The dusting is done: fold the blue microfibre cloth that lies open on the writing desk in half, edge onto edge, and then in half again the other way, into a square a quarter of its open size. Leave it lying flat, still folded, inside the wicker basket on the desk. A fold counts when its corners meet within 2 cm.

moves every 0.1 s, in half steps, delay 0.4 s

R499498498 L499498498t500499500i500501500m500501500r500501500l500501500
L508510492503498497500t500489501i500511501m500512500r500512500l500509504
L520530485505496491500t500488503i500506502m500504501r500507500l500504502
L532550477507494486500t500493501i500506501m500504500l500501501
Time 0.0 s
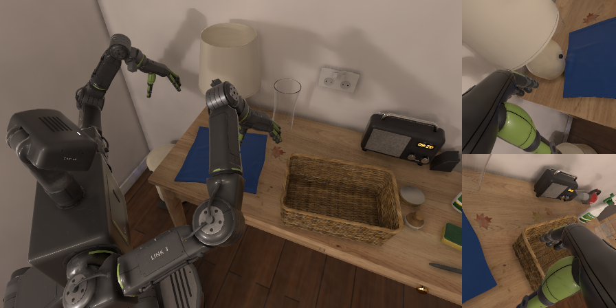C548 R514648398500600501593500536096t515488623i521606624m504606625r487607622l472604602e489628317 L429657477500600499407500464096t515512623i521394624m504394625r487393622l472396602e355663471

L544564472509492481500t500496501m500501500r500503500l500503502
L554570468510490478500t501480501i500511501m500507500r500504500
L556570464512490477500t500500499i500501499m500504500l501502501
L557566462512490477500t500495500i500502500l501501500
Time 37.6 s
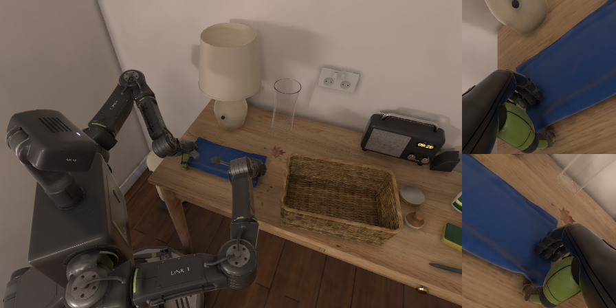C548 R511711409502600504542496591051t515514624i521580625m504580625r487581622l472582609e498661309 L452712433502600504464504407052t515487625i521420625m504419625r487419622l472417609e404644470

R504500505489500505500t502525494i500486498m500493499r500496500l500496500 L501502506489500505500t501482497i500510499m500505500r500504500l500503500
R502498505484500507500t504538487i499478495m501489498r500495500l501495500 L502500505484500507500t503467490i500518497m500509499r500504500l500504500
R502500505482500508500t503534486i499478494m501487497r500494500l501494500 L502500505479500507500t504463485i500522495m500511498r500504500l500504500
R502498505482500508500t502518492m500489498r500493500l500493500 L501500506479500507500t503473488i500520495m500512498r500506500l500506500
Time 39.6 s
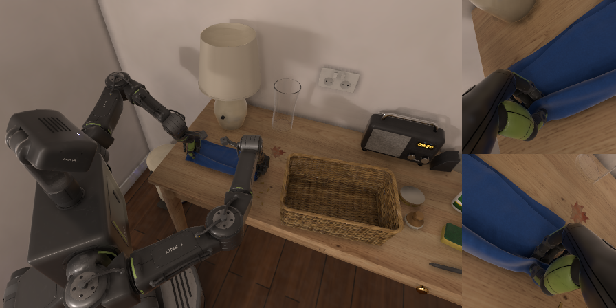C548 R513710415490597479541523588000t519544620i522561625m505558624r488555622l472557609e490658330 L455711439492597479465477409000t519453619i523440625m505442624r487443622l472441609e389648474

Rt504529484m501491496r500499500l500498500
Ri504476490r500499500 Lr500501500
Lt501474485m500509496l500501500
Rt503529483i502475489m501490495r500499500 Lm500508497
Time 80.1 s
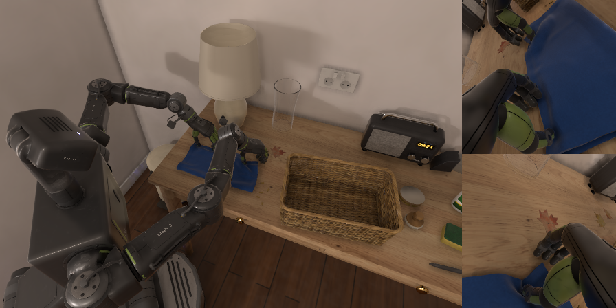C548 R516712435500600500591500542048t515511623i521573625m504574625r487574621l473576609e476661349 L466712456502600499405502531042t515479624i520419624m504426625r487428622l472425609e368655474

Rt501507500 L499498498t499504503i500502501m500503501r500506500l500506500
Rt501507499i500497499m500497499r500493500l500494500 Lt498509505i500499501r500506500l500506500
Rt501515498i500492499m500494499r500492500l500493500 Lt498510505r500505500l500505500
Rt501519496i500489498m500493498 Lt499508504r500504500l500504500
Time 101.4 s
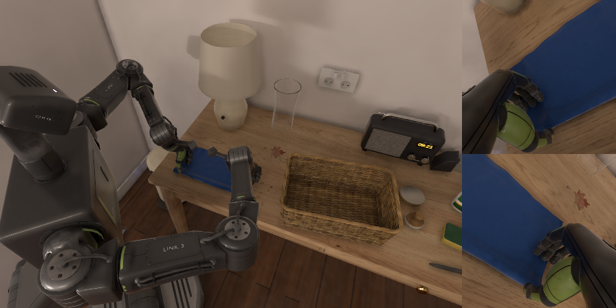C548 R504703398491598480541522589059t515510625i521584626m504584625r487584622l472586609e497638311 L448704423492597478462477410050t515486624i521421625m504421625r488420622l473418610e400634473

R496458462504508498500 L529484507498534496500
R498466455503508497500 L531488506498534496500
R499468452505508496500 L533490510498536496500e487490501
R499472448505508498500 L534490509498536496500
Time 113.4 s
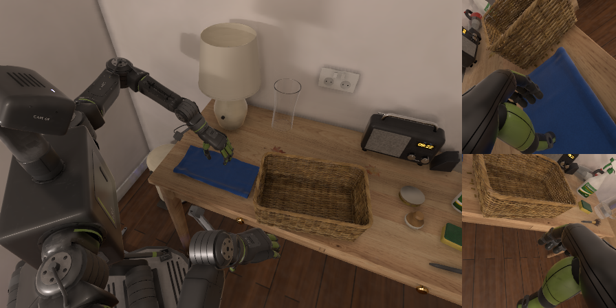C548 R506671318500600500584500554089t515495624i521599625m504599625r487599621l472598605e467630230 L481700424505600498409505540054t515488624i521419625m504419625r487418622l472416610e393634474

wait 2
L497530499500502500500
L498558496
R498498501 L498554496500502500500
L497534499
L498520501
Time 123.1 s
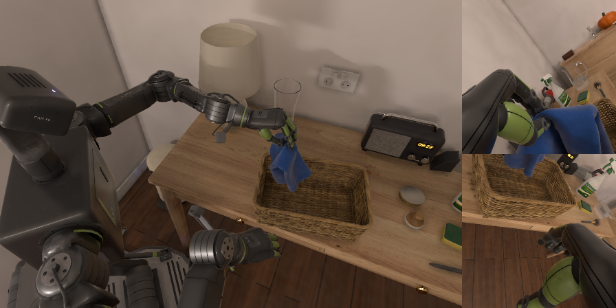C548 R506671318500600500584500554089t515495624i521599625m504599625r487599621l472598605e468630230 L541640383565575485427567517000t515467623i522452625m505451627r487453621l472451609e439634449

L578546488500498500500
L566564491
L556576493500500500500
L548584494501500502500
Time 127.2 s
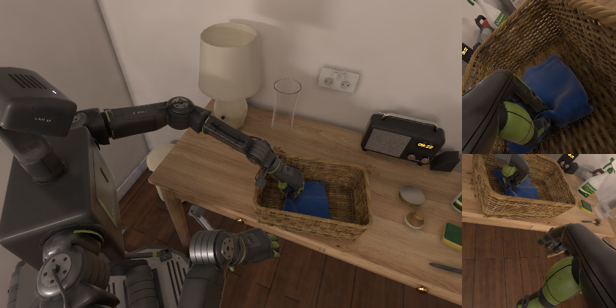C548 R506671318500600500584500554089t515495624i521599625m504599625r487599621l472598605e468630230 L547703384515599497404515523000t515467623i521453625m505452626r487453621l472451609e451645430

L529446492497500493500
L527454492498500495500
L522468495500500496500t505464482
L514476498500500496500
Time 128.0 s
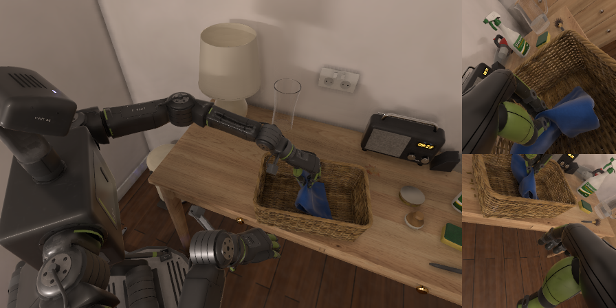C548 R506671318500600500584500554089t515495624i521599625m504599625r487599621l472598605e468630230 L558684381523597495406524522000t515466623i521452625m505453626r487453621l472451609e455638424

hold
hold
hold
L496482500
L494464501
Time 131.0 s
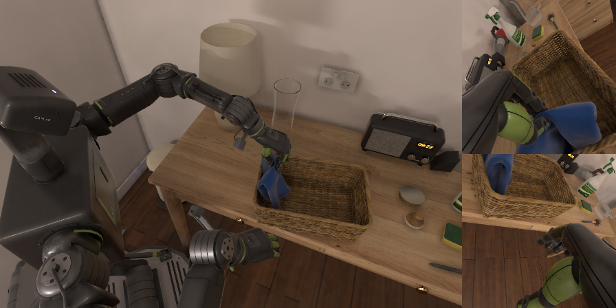C548 R506671318500600500584500554089t515495624i521599625m504599625r487599621l472598605e468630230 L530667387510599498403511523000t515466623i521452625m505453626r487453621l472451609e443624444

hold
hold
hold
hold
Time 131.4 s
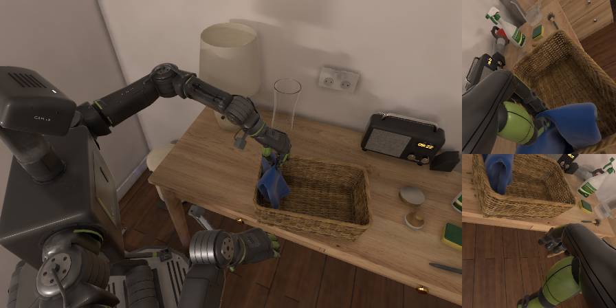C548 R506671318500600500584500554089t515495624i521599625m504599625r487599621l472598605e468630230 L530666387510599498403511523000t515466623i521452625m505453626r487453621l472451609e443624444

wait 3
L496510502501500508500
L498526501503500516500
L508540499504500520500
L520548496504500518500
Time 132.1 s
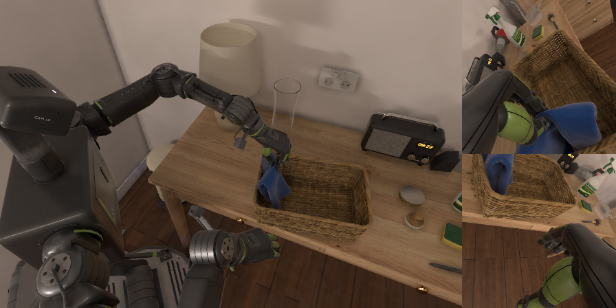C548 R506671318500600500584500554089t515495624i521599625m504599625r487599621l472598605e468630230 L530667387510599498403511523000t515466623i521452625m505453626r487453621l472451609e443624444

L534548492501500508500
L544544491500500496500
L551538491500500489500e521528462
L552536490499500487500e518528461
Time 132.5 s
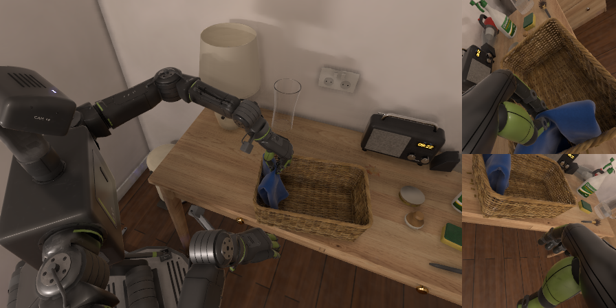C548 R506671318500600500584500554089t515495624i521599625m504599625r487599621l472598605e468630230 L532675386497600501403497523000t515466623i521453625m505453626r487453621l472451609e448627438

L552536488497500484500e518530461
L550540489496500480500e512536468
L549542492494500476500e511540471
L547544492494498476500
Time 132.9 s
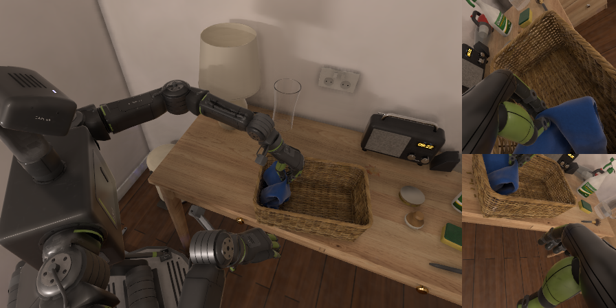C548 R506671318500600500584500554089t515495624i521599625m504599625r487599621l472598605e468630230 L543684384502600500403502523000t515466623i521452625m505453625r487453621l472451609e453633430

L548542490496498476500
L548542490495500478500
L545538489496500482500
L542532492497500484500
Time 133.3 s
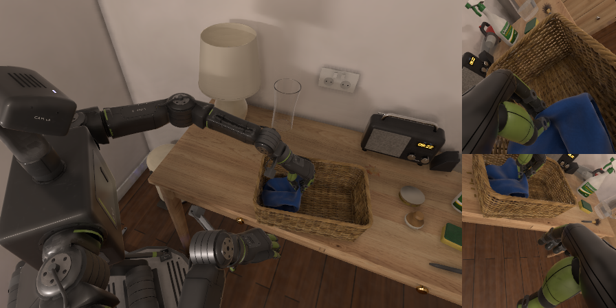C548 R506671318500600500584500554089t515495624i521599625m504599625r487599621l472598605e468629230 L556695381518598496404519522000t515466623i521452625m505453626r487453621l472451609e455641423

L533522494497500488500
L519516498499498492500
L506508499
hold
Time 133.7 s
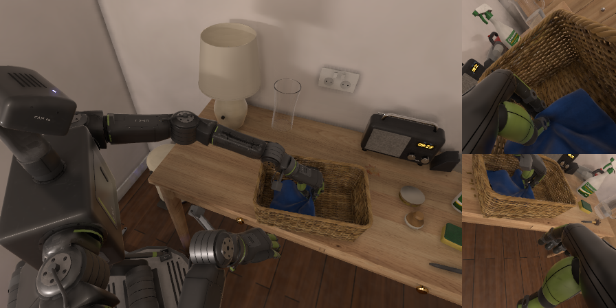C548 R506671318500600500584500554089t515495624i521599625m504599625r487599621l472598605e468629230 L566703378529595493407530522000t515465623i521452625m505453626r487453621l472451609e457650409

hold
hold
hold
R512484512500504500500
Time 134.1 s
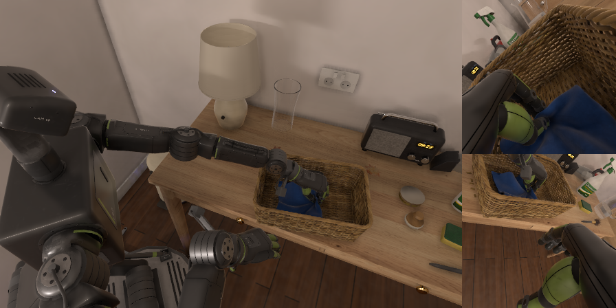C548 R506671318500600500584500554089t515495624i521599625m504599625r487599621l472598605e468629230 L568705378531595493408532521000t515465623i521452625m505453626r487453621l472451609e458652400

R528470529500510500500
R544460546500516500500
R557458556498520501500
R564464561500522500500
R565472563499522498500
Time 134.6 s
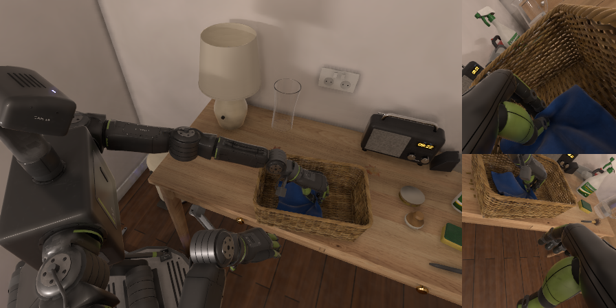C548 R508669320500600501585500553089t515495624i521599625m504599625r487599621l472598606e472628234 L568705378532595493408532521000t515465623i521452625m505453626r487453621l472451609e458652399

R561482558499522498500
R556488552501520497500
R541494539501516497500e524488550
R527496527499510498500e515490535
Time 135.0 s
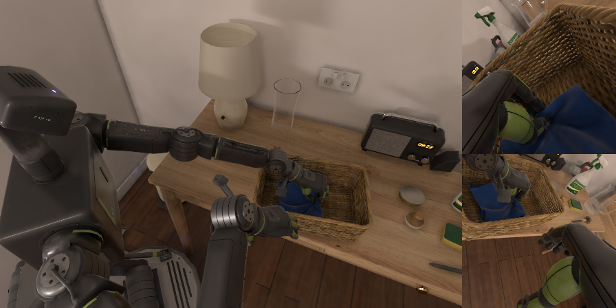C548 R521662332499600500592501539089t515495624i521599625m504599625r487599621l472598606e485623250 L569705378531595493408532521000t515465623i521452625m505453626r487453621l472451609e458652399

R511496515e507496516
hold
hold
hold
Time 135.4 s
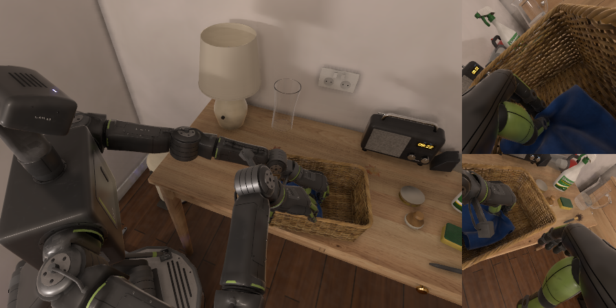C548 R533660342500600500596500526089t515495624i521599625m504599625r487599621l472598606e491620261 L569705378532595493408532521000t515465623i521452625m505453626r487453621l472451609e458652400

hold
hold
hold
R496496502
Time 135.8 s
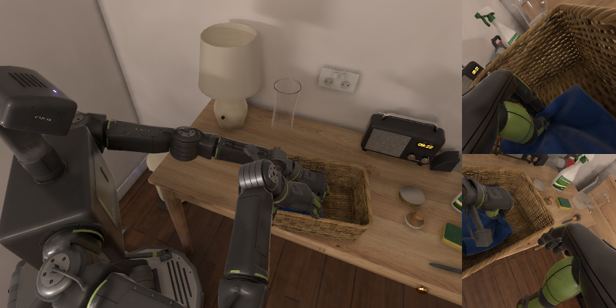C548 R533660343500600500597500526089t515495624i521599625m504599625r487599621l472598606e491620262 L569705378532595493408532521000t515465623i521452625m505453626r487453621l472451609e458652400

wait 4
R497498493 L484482503501502502500
R495498485500498500500 L467470506501502508500e496472585
R495498478500496500500 L453460512502500514500e491460589
R492498473500494500500 L444450512504500518500e491460574
R493498468500494500500 L442444512505500522500e492458556
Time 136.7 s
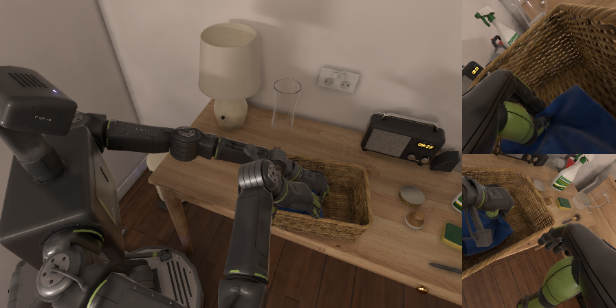C548 R533660342500600500597500526089t515495624i521599625m504599625r487599621l472598606e491620262 L568704378531595493408532522000t515465623i521452625m505453626r487453621l472451609e458652404

R493496470500494500500 L442442512505500526500
R494498472500494500500 L444444512505500531500
R494498476500496500500 L446444511506500533500
R495498478500496500500 L446444511507502532500
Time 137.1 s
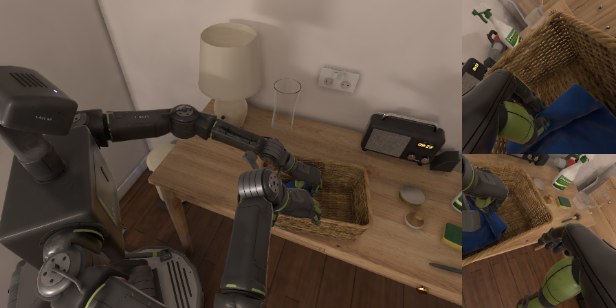C548 R532660336500600500595500530089t515495624i521599625m504599625r487599621l472598606e488621255 L557695381519598496405520522000t515466623i521452625m505453626r487453621l472451609e456642420

R494498481500496500500 L448442510507502532500
R495496483500496500500 L450440511506502533500
R496496486 L454438509506502533500
R497498488500498500500 L462438508507500530500
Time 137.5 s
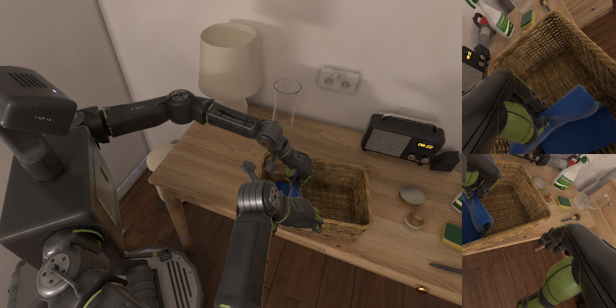C548 R531660331500600500594500533089t515495624i521599625m504599625r487599621l472598606e485622250 L545684383497600501403497522000t515466623i521452625m505453625r487453621l472451609e455633425

R497498493 L471442504505500526500
R496498495 L481454502504502520500
L490466502503502512500
L495482502501500506500
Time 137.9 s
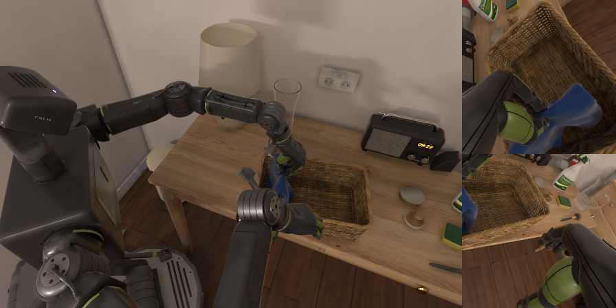C548 R531660327500600500594500535089t515495624i521599625m504599625r487599621l472598606e483623247 L535672386475597506406475521000t515466623i521453625m505453625r487453621l472451609e455625421

R498496501 L496492502
hold
hold
hold
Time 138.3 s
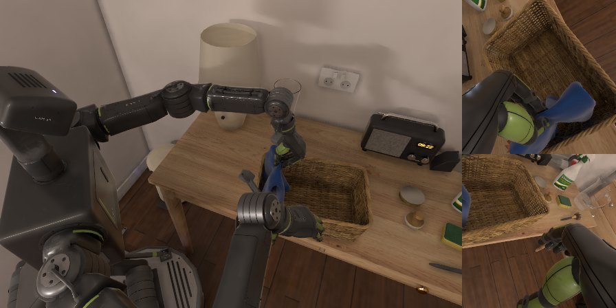C548 R531660326500600500593500536089t515495624i521599625m504599625r487599621l472598606e483623246 L533665386466594508409465521000t515466623i521453625m505453625r487453621l472451609e457621414

hold
hold
hold
hold
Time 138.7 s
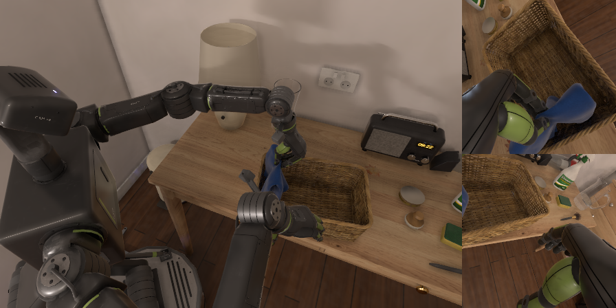C548 R531660326500600500593500536089t515495624i521599625m504599625r487599621l472598606e483623246 L533665386465593508409464521000t515466623i521453625m505453625r487453621l472451609e457621414

hold
hold
hold
hold
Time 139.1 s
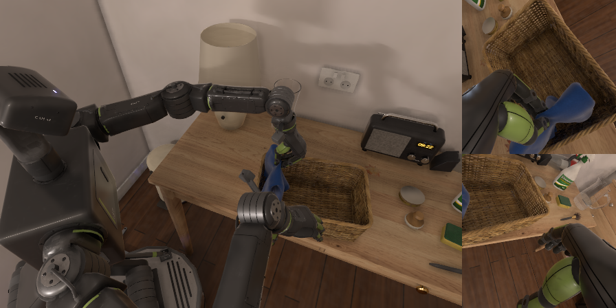C548 R531660326500600500593500535089t515495624i521599625m504599625r487599621l472598606e483623246 L533665386465593508409464521000t515466623i521453625m505453625r487453621l472451609e457621414

hold
hold
hold
hold
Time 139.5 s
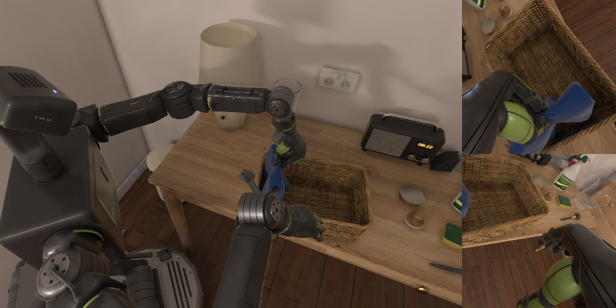C548 R531660326500600500593500535089t515495624i521599625m504599625r487599621l472598606e483623246 L533665386465593508409464521000t515466623i521453625m505453625r487453621l472451609e457621414

hold
hold
hold
hold
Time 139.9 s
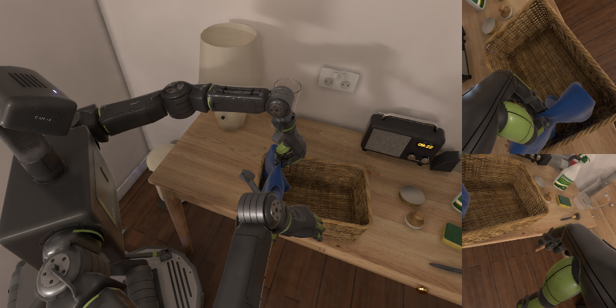C548 R531660326500600500593500535089t515495624i521599625m504599625r487599621l472598606e483623246 L533665386465593508409464521000t515466623i521453625m505453625r487453621l472451609e457621414

hold
hold
hold
hold
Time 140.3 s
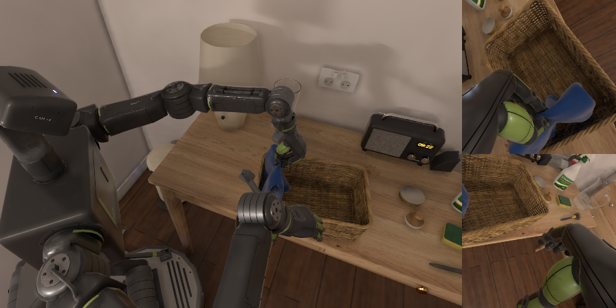C548 R531660326500600500593500535089t515495624i521599625m504599625r487599621l472598606e483623246 L533665386465593508409464521000t515466623i521453625m505453625r487453621l472451609e457621414

hold
R488500507500496500500t500510500i500490500m500490500r500490500l500491503 L494474501499500494500
R479502516501492497500t500513500i500488500m500488500r500487500l500489504 L492450501497500488500e491468524
R466504526503488497500t500512500i500488500m500488500r500488500l500488503 L491426504496500482500e482460534
R456506535505486496500t500511500i500488500m500488500r500488500l500490500 L489414505495500478500e477464541
R447508543507482495500t500512500i500488500m500488500r500488500 L485414505492502473500e470468555
R440510548506478493500t500511500i500488500m500488500r500488500 L476424506493502468500
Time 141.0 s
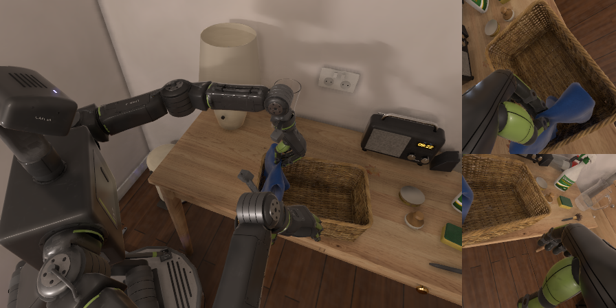C548 R529660328500600501592500538073t515503624i521591625m504591625r487591621l473589609e483624246 L533660386469595507408468522000t515466623i521452625m505453625r487453621l472451609e455618417

R436512552508476492500t500510500i500490500m500489500r500490500l499494499 L453438512493504468500
R434512553508474492500t500508500i500495500m500495500r500495500l500497500 L432454519491508469500
R433516551508472494500t500503500i500496500m500496500r500497500l500496500 L431474537491508474500
R437522550508472494500t500499500i500499500m500499500l500497500e509508511 L441490554493508479500
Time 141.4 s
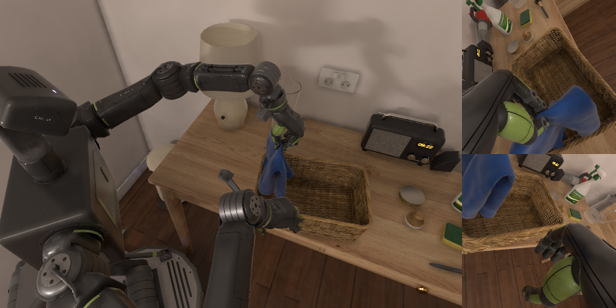C548 R519662337504600505586494550045t515517624i521576625m504577625r487576621l473578609e483625247 L531643387489599503403488523000t515465623i521452625m505453625r487453621l472451609e449611429

R444526542508474494500t501504499i500496499m500497500r500499500 L452500569494508485500
R451530537508478494500t501500500i500499500m501500500 L457502576495508489500e433526567
R451534537508478494500t501506499i500497500m500499500 L459506579496508491500e430524559
R451538541508476492500t500500501i500501500m500501500 L460508577496508491500
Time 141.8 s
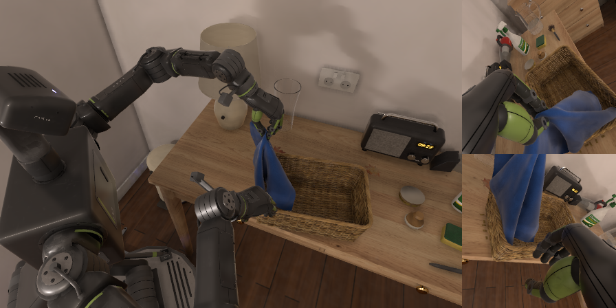C548 R503667349508599513572486567033t515522624i521570625m504570625r487570621l472573609e485626249 L517636396511599497405511530000t515465623i522452625m505453625r487453621l472451609e434612450

R455542551508476492500i500501500 L461516561496506491500
R457544561508476494500t499498500 L468524541497506493500
R462548563508476494500 L475542527498506495500
R464548562508476492500 L479558518498506496500
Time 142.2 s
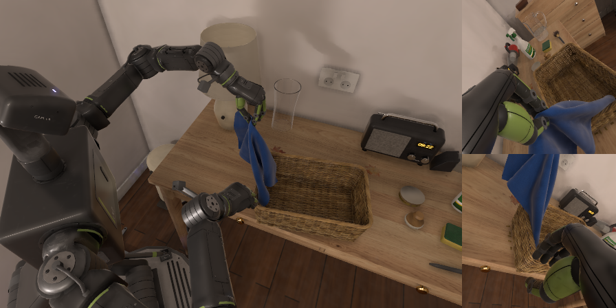C548 R495674356510598519561479577027t516526624i521567625m504569625r487570621l472572609e488631253 L510638410517598494408518534000t515465623i522452625m505453625r487453621l472451609e419618463

R466542557508476492500 L484572509499506498500
R470534546508478494500 L491580504499504498500
R478524534507482495500 L496580500
R486516522505486496500 L497572499e493524503
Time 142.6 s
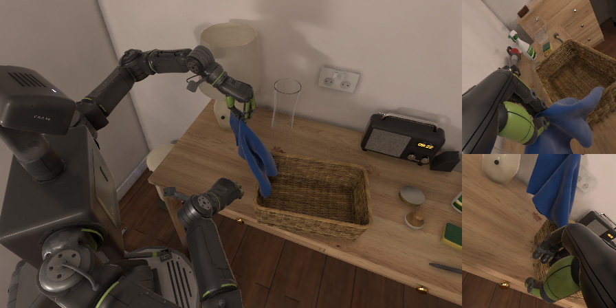C548 R486684370511596526545472585030t515524624i521569625m504570625r487570621l472572609e493640264 L505647417522597491410523537000t515465623i522452625m505453625r487453621l472451609e410626469

R490508513503490497500 L499554498
R495504504502494499500 L499536498
R498500501 L499516498
hold
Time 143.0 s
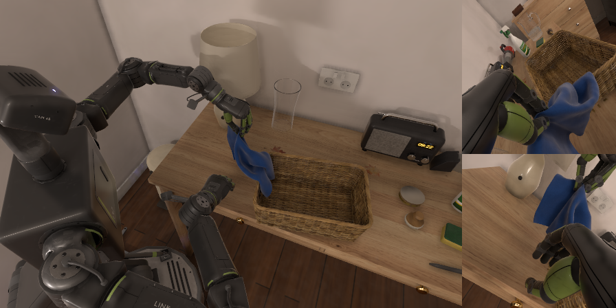C548 R481690379511594531531467589030t515524624i521569625m504570625r487570621l472572609e495646270 L504664418522597490411524539000t515465623i522452625m505453626r487453621l472451609e406633471

R497498499502500499500
hold
hold
R499496498
